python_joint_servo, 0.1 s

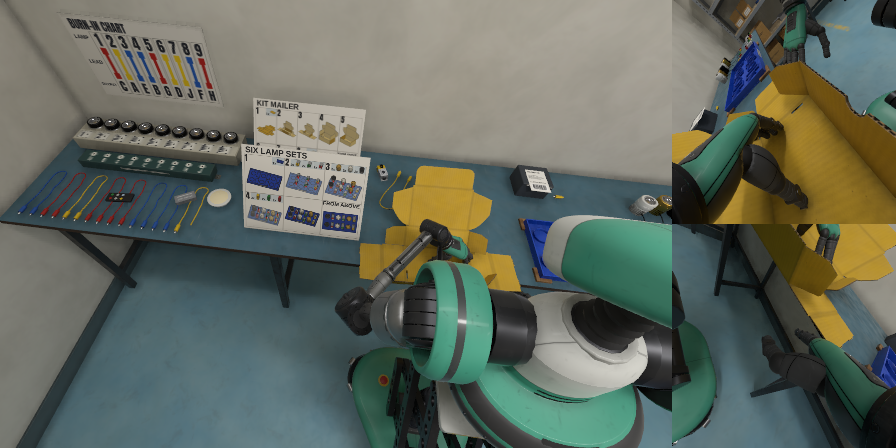R joints 25 82 -86 126 -11 -22 66, 234 -223 746, 0 0 -100, 78 62 0, 62, tips 73 71 89, 26 142 99, 5 154 102, -18 147 95, -40 123 85. L joints 17 25 -36 104 54 -70 -52, 387 23 814, 11 -2 -99, -5 100 -3, 96, tips 15 13 123, 21 -106 124, 4 -106 125, -12 -107 122, -28 -105 102. Torso joints 314. Base. Camera -171 385 1746, 58 4 -82, 13 -99 5
right.servo_j([0.433, 1.435, -1.503, 2.203, -0.197, -0.388, 1.145])
right.gripper.move(0.062)
right.move_thumb(0.073, 0.071, 0.089)
right.move_index(0.026, 0.142, 0.099)
right.move_middle(0.005, 0.154, 0.102)
right.move_ring(-0.018, 0.147, 0.095)
right.move_little(-0.040, 0.123, 0.085)
left.servo_j([0.293, 0.433, -0.630, 1.823, 0.939, -1.218, -0.915])
left.gripper.move(0.096)
left.move_thumb(0.015, 0.013, 0.123)
left.move_index(0.021, -0.106, 0.124)
left.move_middle(0.004, -0.106, 0.125)
left.move_ring(-0.012, -0.107, 0.122)
left.move_little(-0.028, -0.105, 0.102)
torso.move(0.314)
base.move(0.000, 0.000, 0.000)

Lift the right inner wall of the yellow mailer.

right.servo_j([0.451, 1.455, -1.503, 2.232, -0.146, -0.394, 1.106])
right.move_index(0.026, 0.143, 0.096)
right.move_middle(0.006, 0.153, 0.102)
left.servo_j([0.303, 0.421, -0.649, 1.788, 0.913, -1.225, -0.910])
left.move_thumb(0.015, 0.010, 0.124)
left.move_middle(0.002, -0.109, 0.126)
left.move_ring(-0.012, -0.106, 0.122)
